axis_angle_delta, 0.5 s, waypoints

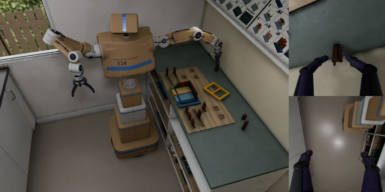R 255 -380 269, 0 0 -100, 0 100 0, 126, tips 0 -74 146, 0 74 147. L 5 856 88, 5 20 -98, -97 25 0, 45, tips 0 31 145, 0 -31 146. Base. Camera 1429 -237 1390, -67 18 -72, 26 97 -1

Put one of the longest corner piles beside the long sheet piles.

right rotation: 0.80 -0.60 0.02 0.1
left position: 0.1 0.0 0.0; gripper: 3.1; thumb: 0.0 -0.7 0.0; index: 0.0 0.7 0.0
base: 0.0 0.0 0.0
